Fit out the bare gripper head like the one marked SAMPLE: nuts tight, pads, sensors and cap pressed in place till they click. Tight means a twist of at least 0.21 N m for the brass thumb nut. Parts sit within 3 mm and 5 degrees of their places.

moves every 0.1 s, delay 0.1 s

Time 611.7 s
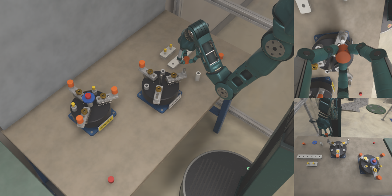C553 R548750496500600500520500402021t500481652i516509652m484509652e587738446

R500513501500499500500
R501515500
R500514500
R500512500
R499509500
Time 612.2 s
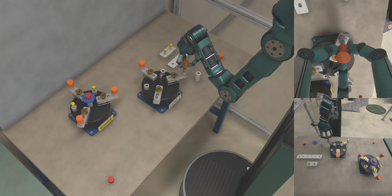C553 R548757496500600500521500402021t500481652i516509652m484509652e590740444

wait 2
R500500500
Ri465480472m535481473
R501500500
R502501500
R502502499
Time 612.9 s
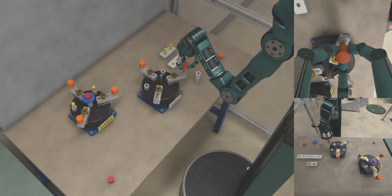C553 R548760496500600500521500402021t500481652i516509652m484509652e591740443

R501504499
R501505500m535481473
R500506500m535481473
R500505500m535481473
R500506499m535481473
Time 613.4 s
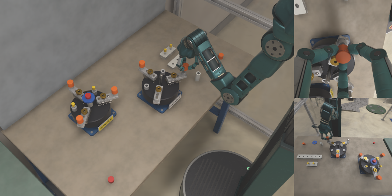C553 R548761496500600500521500402021t500481652i516510652m484509652e592741442

R500508499500500500500i465481472m535481473
R500510499m535481473
R500512500m535482474
R499513500
R499515499
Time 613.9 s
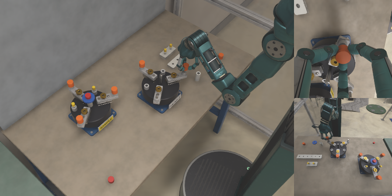C553 R549762496498600501521501402020t500482651i517510651m484509651e593741441

R499517500
R497501502500500500500
hold
R498503503500500499500
R500503500i466480473m535480472
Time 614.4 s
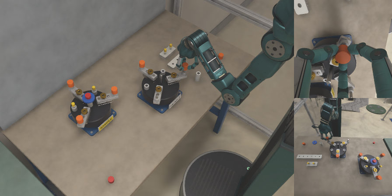C553 R548762497498600501521502402021t500481651i516509651m484509651e593741441

hold
hold
R500501500
R500500500
R500499500
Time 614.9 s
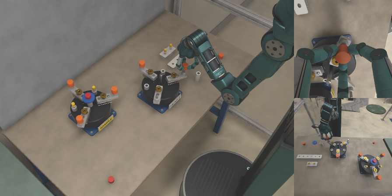C553 R548761497498600501521502402021t500481651i516509651m484509651e593741441

R500497500
R500497500
hold
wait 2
R500499500499500499500
R500499499i466481474
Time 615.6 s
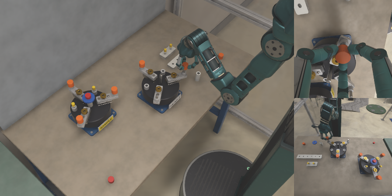C553 R548761497499600501521501402021t500481651i516509651m484509651e592741442

R500499499499500499500
hold
hold
hold
R500501499
hold
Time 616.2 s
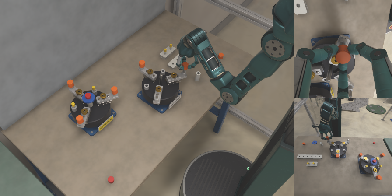C553 R548760496500600500521500402021t500481651i516509651m484509651e591740442

R500502500i466481474m535479471
R500503500
R500504500
R500504499
R500504499
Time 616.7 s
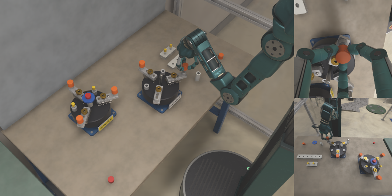C553 R548761496500600500521500402021t500481651i516509651m484509651e592741442

R501504500
R500504501
R500503500
R501503500
R501504501
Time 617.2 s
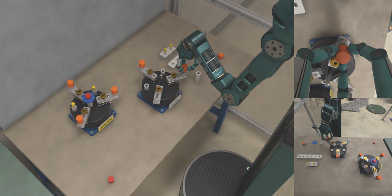C553 R548763496500600500521500402021t500481651i516509651m484509651e593741441

R500504501
R500504500
R500504500i466482475m536479470
hold
hold
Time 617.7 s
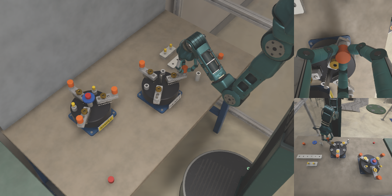C553 R548765496500600500521500402021t500481651i516509651m484509651e594741440

hold
R500501500
R500503500
R500504500
R500504500
R500504500
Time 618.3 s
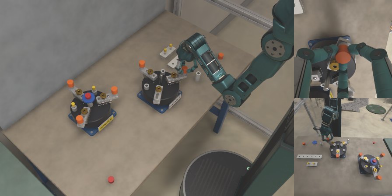C553 R548767496500600500521500402021t500481651i516509651m484509651e594741440

R500505500
R500506500
R500507500t500527484i466482475
R500508500i466482475
Ri466482475
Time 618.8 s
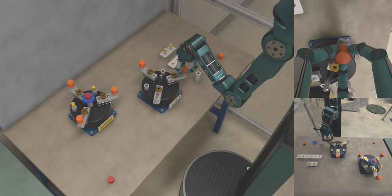C553 R548767496499600501521501402021t500482651i516509651m484509651e594741439

Ri466482475
Ri466482475
Ri466482475
R500506500i466482475
R500504500i466482475m536479469
R500501500i466482475
R500498501i466482475
R500495501i466482475
R500493500i466482475
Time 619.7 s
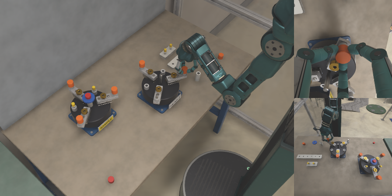C553 R548767496500600500521500402021t500481651i516510651m484509651e594741440

R500492500i466482475
Ri466482475
R500499500i466482475m536479469
Ri466482475
Ri466482475
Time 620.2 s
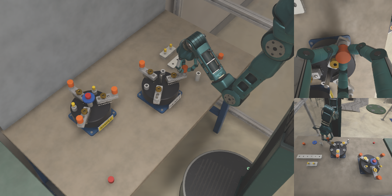C553 R548764496500600500521500402021t500481651i517510652m484509651e593741440

R500501500i466482475
R500504500i466482475
R500506500i466482475
R500506500i466482475m536479468
R500505500i466482475
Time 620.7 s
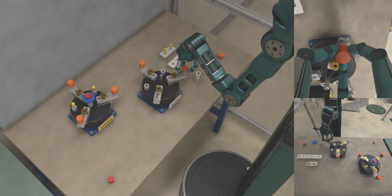C553 R548766496500600500521500402021t500481651i517510652m484509651e594741440

R501505500i466482475
R501506500i466482475
R501508500i466482475
Ri466483475
R501508500i466483476m536479469
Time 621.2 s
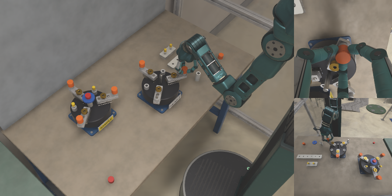C553 R548767496499600501521501402021t500481651i516509651m484509651e594741439

Ri466483476
Ri466483476
Ri466483476
R500507500i466483476
R501506500i466483476
R501504500i466483476
R501503500i466483476
R501501501i466483476
R501500500i466483476
R501500500i466483476m536479468
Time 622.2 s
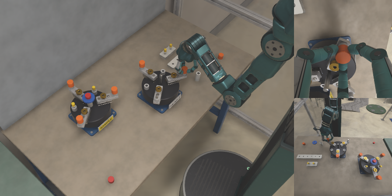C553 R548767496500600500521500402021t500481651i516509651m484509651e594741440

Ri466483476
Rt499527485i466483476
Ri466483476
Ri466483476
R501499500i466483476
Ri466483476m536479468
Ri466483476
Ri466483476m536478468
Ri466483476
Ri466483476
Ri466483476
Ri466483476
Ri466483476
R501498500t499527484i466483475
Rt499527484i466483475
R500498501t499527484i466483475
R500497501i466483476
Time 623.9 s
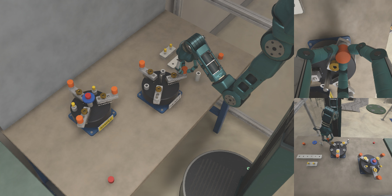C553 R548767496500600500521500402021t500481652i516510652m484509651e594741440

Ri466483476
Rt499527484i466483475m537478467
Ri466483475m537478467
Ri466483475m537478467
Ri466483475m537478467
R501500500i466483475m537478467
Ri466483476m537478467
Rt499527485i466483476m537478467
Ri466483476m537478467
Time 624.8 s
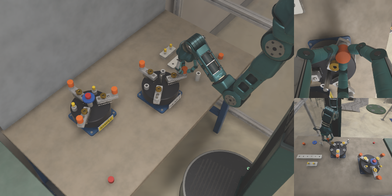C553 R548767496500600500521500402021t500481652i517510652m484509651e594741440

Rt499527485i466483476m537478467
Ri466483476m537478467
Ri466483476m537478467
Ri466483476m537478467
Rt500519490i474488485m528483479
Rt500506498i492496497m509494496
Rt500499500i501500500m499500500
Rt500499500
R500501500t500498499i501501499m499500499
Rt500498499i502501499m499500499
Rt500494500i506503500m495503500
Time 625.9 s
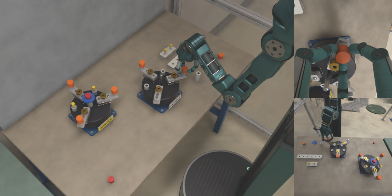C553 R548767496500600500521500402026t500479652i518511652m481511652e594741440

Rt500491501i509505501m491505501
Ri507504501
hold
Rm499501500
hold
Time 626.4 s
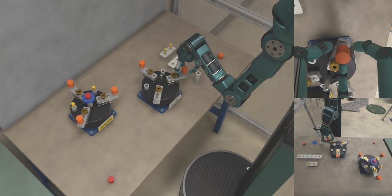C553 R548767496500600500521500402045t500469652i527515652m473516652e594741440

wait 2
R500494500
R500489500
R500484500
R501482500
R503476502500501500500
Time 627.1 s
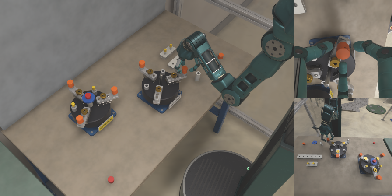C553 R548763496500600500521500402045t500469653i527516652m473516652e593741441

R506473506500503500500
R517481515500507500500
R527493525499510500500
R532503531499511500500
R532508533500511499500
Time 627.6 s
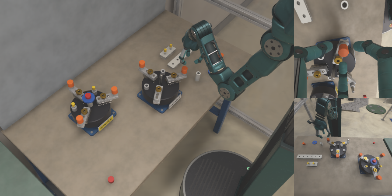C553 R554753502499600500512500401046t500469653i527516652m473516652e590739447

R532511532501512499500
R532511531501512500500
R533510531500512500500
R533509532500512500500
R534509533501512499500
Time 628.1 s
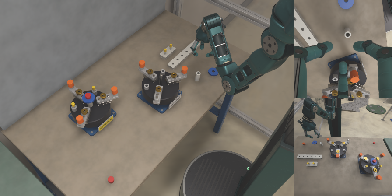C553 R571758519499600499491499400046t500469653i527516652m473516652e595738453

R535509532501512499500
R534509532501511500500
R533510531501511500500
R532514530501511499500
R531518529501510499500
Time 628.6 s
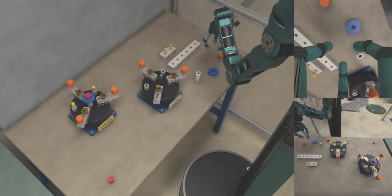C553 R589763536499600499470499405046t500469653i527516652m473516652e599735462

R528526526500508500500
R523532522501506500500
R517533516501504500500
R512529512501502499500
R508523509501501499500
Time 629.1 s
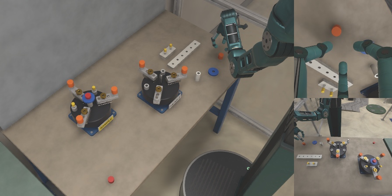C553 R603777549499600499458499409046t500469653i527516652m473516652e603732469

R505518506501501500500
R504513505
R503510503
R501505502
hold
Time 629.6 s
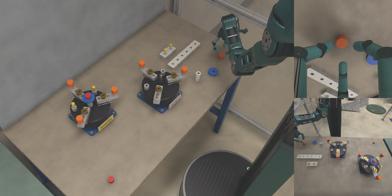C553 R606786552499600500456499410046t500469653i527516652m473516652e604731471

hold
hold
R500505500
R499509501
R499514502
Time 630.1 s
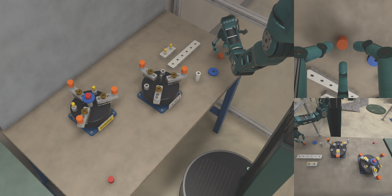C553 R606788552500600500456500410046t500469653i527516652m473516652e604731471

R499516502
R500518501
R500518500
R500515500
R500511500
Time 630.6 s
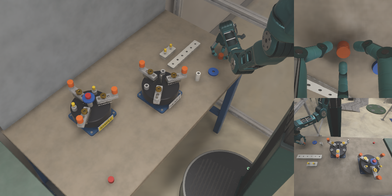C553 R606797553500600500456499410046t500469653i527516652m473516652e604730472

R500506500
R500502499
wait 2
Rt500503500i498499500m502499500
Rt500505500i496498500m504498500
Rt500505500m504498500
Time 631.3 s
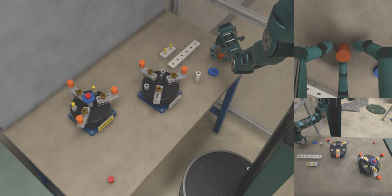C553 R606799553500600500456500410045t500470652i527515652m473515652e604730472

Rt500505500i496498500m504498500
Rt500505500i496498500m504498500
Rt500505500i496498500m504498500
Rt500505500i496498500m504498500
Rt500505500i496498500m504498500
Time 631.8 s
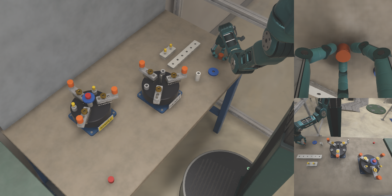C553 R606799553500600500456500410030t500478653i521512652m479512652e604730472

Rt500505500i496497500m504498500
Rt500500499i500500499m504497500
Rt500511495i486492493m514492493
Rt500522488i472484482m526485482
Rt500524487i470483480m528484480
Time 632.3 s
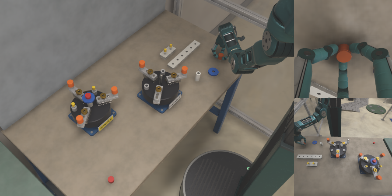C553 R606799553500600500456500410024t500481652i519511652m483510653e604730472

Rt500521488i473484483m525486483
Rt500521489
hold
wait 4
R500496500
R500492500
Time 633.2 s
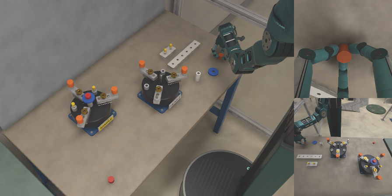C553 R606799553500600500456500410021t500483652i518510652m484509652e604730472

R500488499
R500484499
R498477498
R496472497
R489468492500497500500t500522488i472483481m526485482
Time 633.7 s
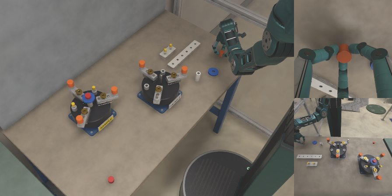C553 R606792553500600500456500410021t500483652i518510652m484509652e604731471

R482466486499495500500t500524486i469481478m529484479
R475468481499493500500t500527484i466480474m532482475
R471472478499493500500t500528482i465479472m534481473
R470475477500492500500i465479472m534481473
R471476477500492500500t500528483
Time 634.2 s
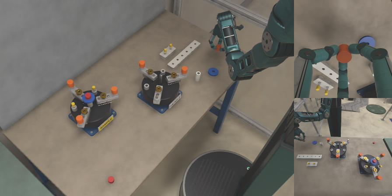C553 R596775545500600500464500407021t500483652i518510652m484509652e601734465

R471475478499492500500
R470475479499492500500
R470475479499492500500
R469476477499492500500
R469478476499491500500
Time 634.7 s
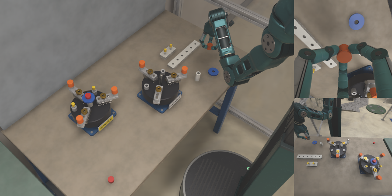C553 R580762533500600501478501402021t500483651i518510652m484509652e596736461

R468480475499490500500
R468484474499490500500
R468487473500490501500
R469492471500489501500
R468495469499489500500
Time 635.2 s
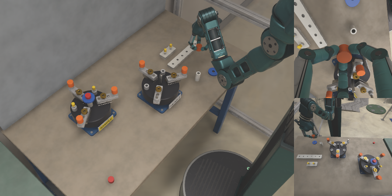C553 R563752520500600501496501400021t500483651i518510652m484509652e589736457

R468497469499489500500
R468499469499488500500t500522487i470482479m529485480
R468500469499488500500t500521489i472483481m527486482
R469500469500488501500t500519490i474484483m525487484
R470499468500489501500t501521489i472483481m527486482
